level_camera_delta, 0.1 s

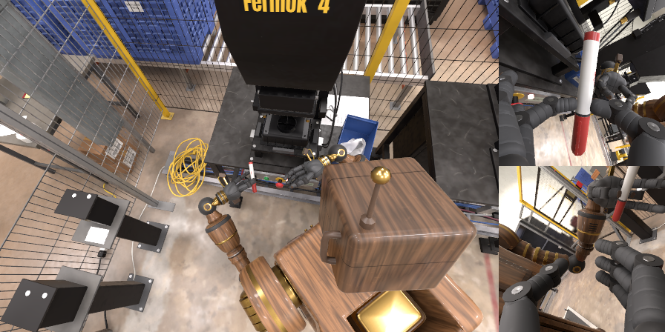R 73 951 351, -85 7 -52, -29 76 58, 33, tips 0 -26 145, 23 25 146, 0 25 147, -23 25 147. L -86 980 389, 85 8 53, 34 -84 -42, 12, tips 0 18 129, 23 -83 143, 0 -12 131, -23 -83 143. Camera 1161, -10 90 42, 99 11 0

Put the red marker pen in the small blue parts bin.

R454493518488516505499t500500500i500500500m500500500r500500500 L514488474500502487488t500497499i500500500m500505497r500501500
